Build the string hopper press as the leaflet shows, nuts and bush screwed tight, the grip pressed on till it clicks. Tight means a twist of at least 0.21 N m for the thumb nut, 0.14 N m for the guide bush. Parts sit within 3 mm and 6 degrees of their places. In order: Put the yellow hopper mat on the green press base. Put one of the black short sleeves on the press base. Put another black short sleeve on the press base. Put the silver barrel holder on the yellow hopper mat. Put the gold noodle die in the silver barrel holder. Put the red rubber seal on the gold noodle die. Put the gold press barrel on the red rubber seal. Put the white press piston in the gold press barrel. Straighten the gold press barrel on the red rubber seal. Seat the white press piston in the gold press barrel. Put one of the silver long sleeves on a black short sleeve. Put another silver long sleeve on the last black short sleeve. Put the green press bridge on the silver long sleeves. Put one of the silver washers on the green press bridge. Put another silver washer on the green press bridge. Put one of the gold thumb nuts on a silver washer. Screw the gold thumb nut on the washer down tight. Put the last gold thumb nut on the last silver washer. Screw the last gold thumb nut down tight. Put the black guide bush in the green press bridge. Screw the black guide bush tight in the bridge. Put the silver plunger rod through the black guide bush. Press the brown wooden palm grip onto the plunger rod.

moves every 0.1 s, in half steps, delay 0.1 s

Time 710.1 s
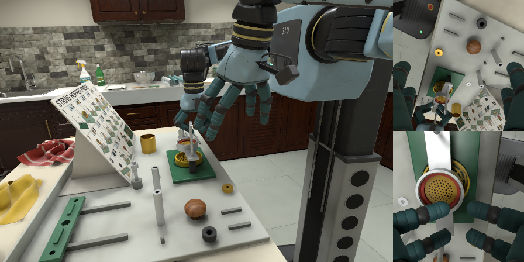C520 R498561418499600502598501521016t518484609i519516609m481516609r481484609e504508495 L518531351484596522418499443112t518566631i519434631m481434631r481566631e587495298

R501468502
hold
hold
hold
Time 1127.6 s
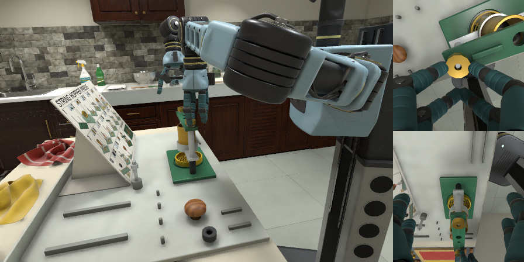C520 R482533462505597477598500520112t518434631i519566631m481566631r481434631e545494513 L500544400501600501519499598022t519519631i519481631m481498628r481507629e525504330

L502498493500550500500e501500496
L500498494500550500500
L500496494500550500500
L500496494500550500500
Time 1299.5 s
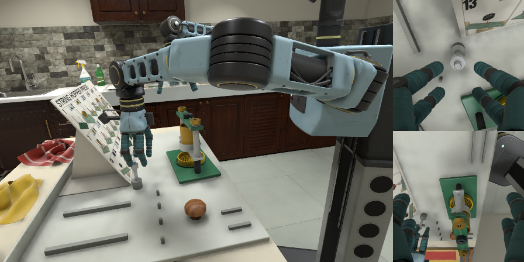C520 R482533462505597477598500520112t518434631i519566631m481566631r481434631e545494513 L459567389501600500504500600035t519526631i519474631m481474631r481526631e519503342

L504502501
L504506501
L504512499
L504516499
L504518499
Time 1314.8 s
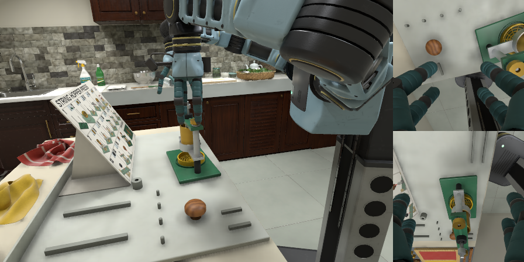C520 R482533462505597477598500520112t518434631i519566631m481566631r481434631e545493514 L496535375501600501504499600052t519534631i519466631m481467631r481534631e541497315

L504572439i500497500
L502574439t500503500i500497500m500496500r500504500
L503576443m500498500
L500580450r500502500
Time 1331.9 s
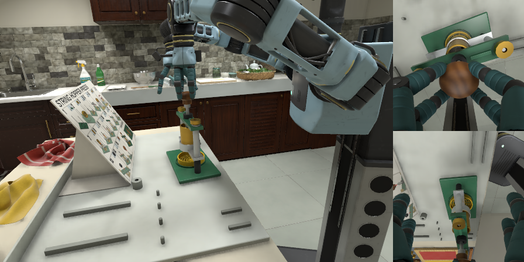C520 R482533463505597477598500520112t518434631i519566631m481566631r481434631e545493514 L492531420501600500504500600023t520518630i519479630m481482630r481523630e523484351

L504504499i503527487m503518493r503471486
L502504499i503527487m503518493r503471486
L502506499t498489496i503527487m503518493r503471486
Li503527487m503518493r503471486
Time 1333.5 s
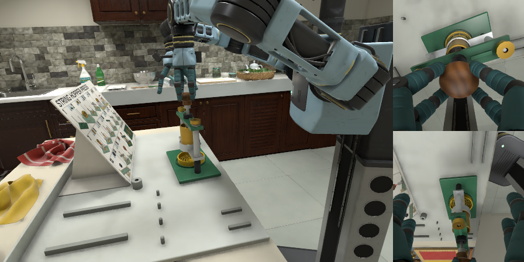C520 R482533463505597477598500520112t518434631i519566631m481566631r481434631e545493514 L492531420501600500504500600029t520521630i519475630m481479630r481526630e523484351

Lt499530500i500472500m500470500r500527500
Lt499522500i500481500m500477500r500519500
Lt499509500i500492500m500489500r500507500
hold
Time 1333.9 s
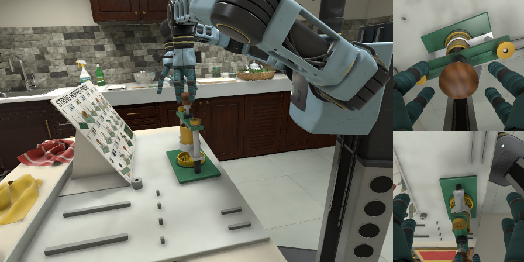C520 R482533463505597477598500520112t518434631i519566631m481566631r481434631e545493514 L492532420501600500504500600078t519547630i519453631m481454631r481548631e523484351

Lt500498500
Lm500501500
Lt500499500
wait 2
L502484499t500502500i500499500m500498500r500501500
L502468499t500505500i500495500m500495500r500505500
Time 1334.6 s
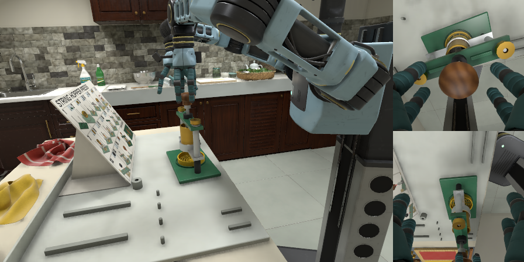C520 R482533463505597477598500520112t518434631i519566631m481566631r481434631e545493514 L492532420501600500504500600075t518546631i519454631m481454631r481546631e523484351

L499450498t500506500m500494500
L496440495500498500500i500495500
L492448486500488500500t500506500i500494500m500494500r500506500
L485464475500476500500i500495500
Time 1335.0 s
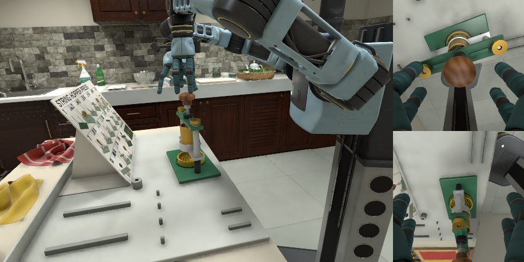C520 R482533463505597477598500520112t518434631i519566631m481566631r481434631e545493514 L491522419501600501502499600088t518552631i519448631m481448631r481551631e524482352

L480482464500466500500t500507500i500492500m500493500r500508500
L475494457498462501500t500504500i500495500r500505500
L474500453498460501500t500507500i500492500m500492500r500508500
L474500453498460501500i500495500r500505500
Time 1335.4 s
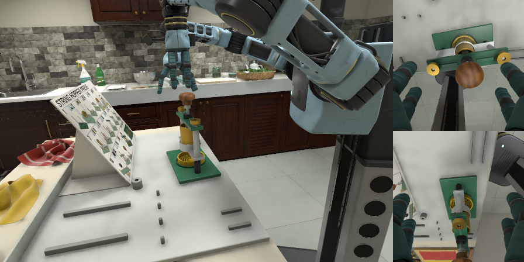C520 R482533463505597477598500520112t518434631i519566631m481566631r481434631e545493514 L488520414501600501484500599101t518559631i519442631m481442631r481558631e525482350

L474500453500460500500t500507500i500493500m500493500r500507500
L472500454500460500500
L472504454502460499500
L473506456501460498500e506504484
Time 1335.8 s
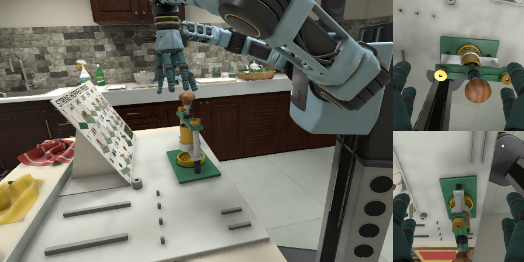C520 R482533463505597477598500520112t518434631i519566631m481566631r481434631e545493514 L483521406501600501462500592112t518566631i519434631m481434631r481566631e526482346

L475510457505460495500
L477512457506460492500
L477516457508460492500
L475518455508462492500
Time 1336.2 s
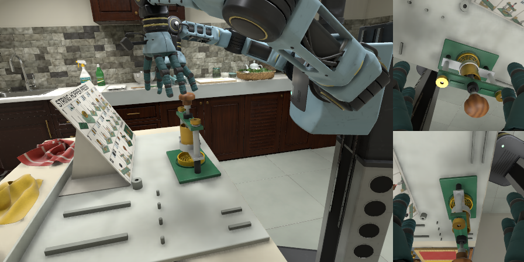C520 R482533463505597477598500520112t518434631i519566631m481566631r481434631e545493514 L478523397505600505439499579112t518567631i519434631m481434631r481566631e527484341

L475518455508462492500
L475518457508462492500
L478516460506464492500
L480514466506470492500
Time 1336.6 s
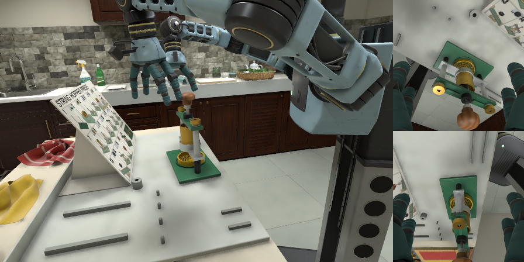C520 R482533462505597477598500520112t518434631i519566631m481566631r481434631e545493514 L474526391508599511424499565112t518567631i519434631m481434631r481566631e527487338

L484510473505476495500
L491506482503484497500
L495504491
L501502496500496500500
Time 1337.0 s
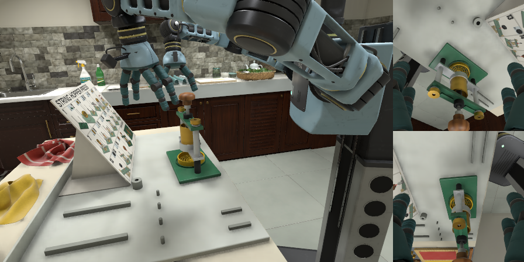C520 R482533462505597477598500520112t518434631i519566631m481566631r481434631e545493514 L471528387510598515416500554112t518567631i519434631m481434631r481566631e527489336

L502500499
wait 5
L503498503
hold
hold
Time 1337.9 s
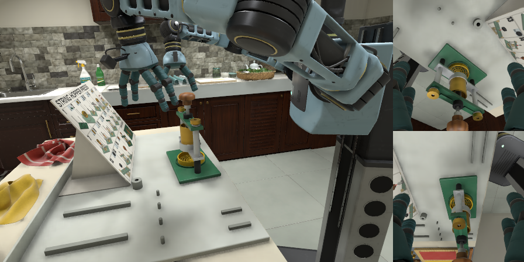C520 R482533462505597477598500520112t518434631i519566631m481566631r481434631e545493514 L471528386509598515416500554112t518567631i519434631m481434631r481566631e527489336

hold
hold
hold
hold
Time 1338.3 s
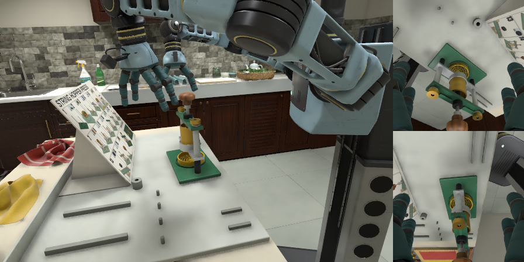C520 R482533462505597477598500520112t518434631i519566631m481566631r481434631e545493514 L471528387509598515416500554112t518567631i519434631m481434631r481566631e527489336

hold
hold
hold
hold
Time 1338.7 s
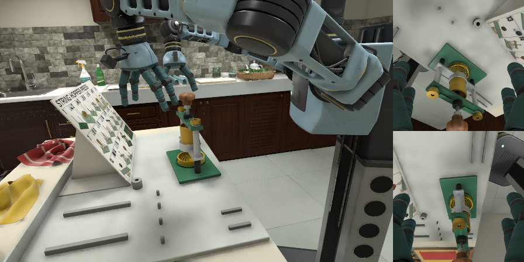C520 R482533462505597477598500520112t518434631i519566631m481566631r481434631e545493514 L471528387509598515416500554112t518567631i519434631m481434631r481566631e527489336

done
